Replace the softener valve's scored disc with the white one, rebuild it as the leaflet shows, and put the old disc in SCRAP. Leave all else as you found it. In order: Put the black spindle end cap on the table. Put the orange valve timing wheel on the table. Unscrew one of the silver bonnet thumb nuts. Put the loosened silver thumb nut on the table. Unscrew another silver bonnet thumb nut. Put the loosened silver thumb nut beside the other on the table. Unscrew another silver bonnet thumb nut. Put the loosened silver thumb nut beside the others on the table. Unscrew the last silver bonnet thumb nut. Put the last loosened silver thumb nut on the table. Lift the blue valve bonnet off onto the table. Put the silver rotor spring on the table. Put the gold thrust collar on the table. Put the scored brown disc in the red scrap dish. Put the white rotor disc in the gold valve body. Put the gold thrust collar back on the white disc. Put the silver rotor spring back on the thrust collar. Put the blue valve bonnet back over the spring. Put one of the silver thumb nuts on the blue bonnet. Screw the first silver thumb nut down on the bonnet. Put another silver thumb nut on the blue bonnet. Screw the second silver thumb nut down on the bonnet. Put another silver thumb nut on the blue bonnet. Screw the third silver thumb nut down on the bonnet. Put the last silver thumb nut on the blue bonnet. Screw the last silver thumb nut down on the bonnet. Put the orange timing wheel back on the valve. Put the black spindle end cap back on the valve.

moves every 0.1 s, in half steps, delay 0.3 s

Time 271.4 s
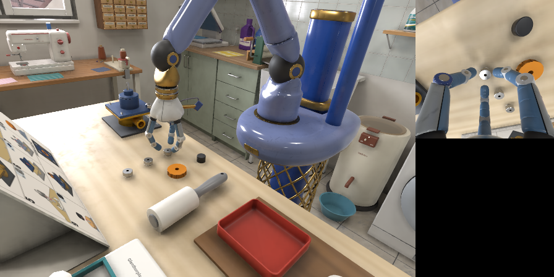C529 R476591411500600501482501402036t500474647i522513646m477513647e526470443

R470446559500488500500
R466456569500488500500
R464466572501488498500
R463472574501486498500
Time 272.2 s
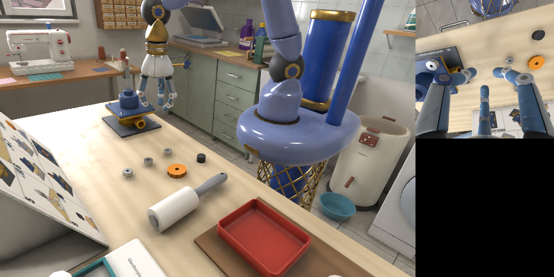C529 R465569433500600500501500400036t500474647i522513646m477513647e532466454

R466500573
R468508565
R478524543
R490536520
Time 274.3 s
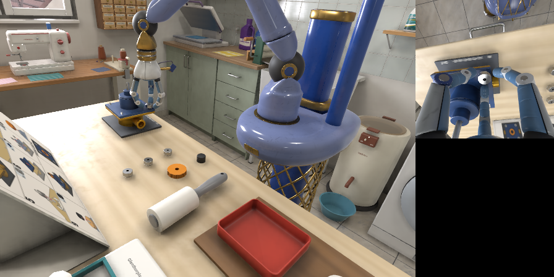C529 R454581457500600500502500400036t500474647i522513646m477513647e521472461

hold
Rt500505500i496498500m505498500
hold
Rt500505500m504497500
Rt500505500i496498500m504497500
Rt500505500i496498500m504497500
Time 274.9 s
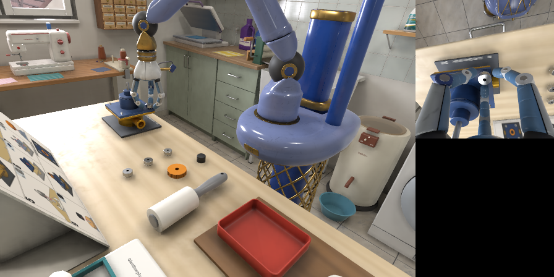C529 R454581457500600500502500400030t500478647i520511646m480512647e521472461

Rt500505500i496498500m505497500
Rt500500499i496498500m501500499
Rt500504498i498499499m504498498
Rt500509496i492495496m510494495
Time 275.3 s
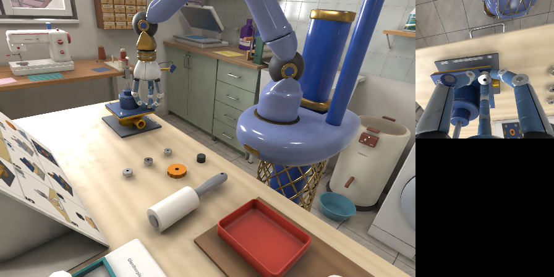C529 R454581458500600500502500400022t500482648i516510647m483510648e521472461

Rt500514494i487492492m516491492
R500500500500476500500t500511495i490494494m513492493
R500500500500434500500t500510496m512492494
R500500500500428500500
R500500500500460500500t500511495i490493494m513492493
Ri489492494m514492493
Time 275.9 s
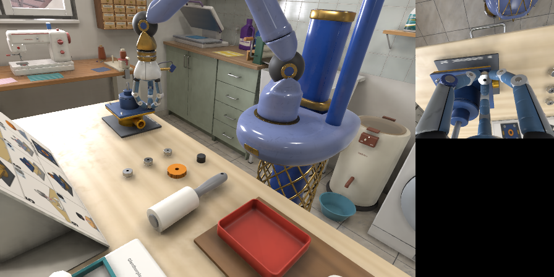C529 R454581458500600501516501401019t500483647i515509646m484509647e521472462

Rt500512495
hold
Rt500506498i494496498m507496497
Rt500499500i499500500m500499500
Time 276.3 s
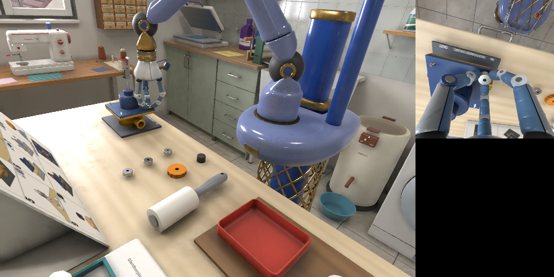C529 R454581458500600500541501409019t500483647i515509646m484509647e521472463

Ri501500500m499500500
Rt500498500i501501500m499501500
R500500500t500498499i502501499m498501499
Rt500498500i502501500m498501500
Rt500494500i506503500m495503500
Rt500495500i505502501
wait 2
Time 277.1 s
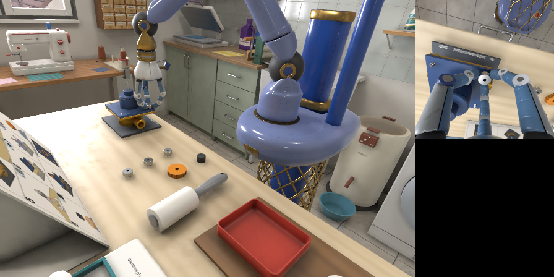C529 R454581457500600500541500409026t500479647i517511646m481510647e521472463

Ri501501500
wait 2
R501500510
R502500520
R503500525
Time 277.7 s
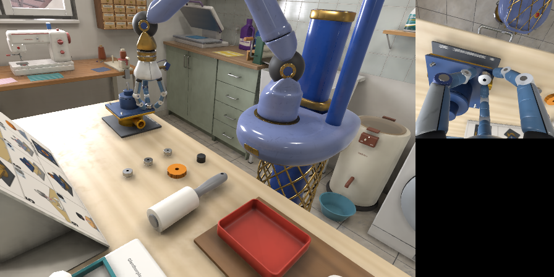C529 R454581458500600500541501409035t500474647i522513647m477513647e521472463

R504500524
R504500512m503499499
R506500499m505498498
R505500492m507497498
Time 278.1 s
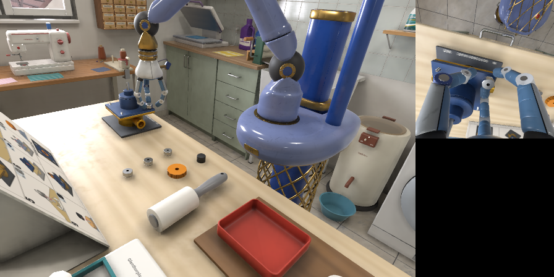C529 R454581462499600500541500409039t500474647i522513647m473515648e521472465

R508498491m508497498
R510498492m509499498
R511500493m510500498
R513500494m511500497
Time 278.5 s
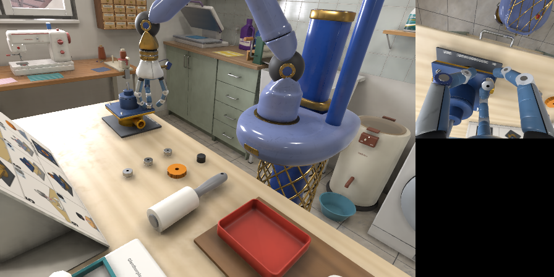C529 R455581461499600500541501409038t500474647i522513647m472512647e522472465

R517500496m512500497
R517500499m513500496
R514500500m515500496
R509500494m514497496
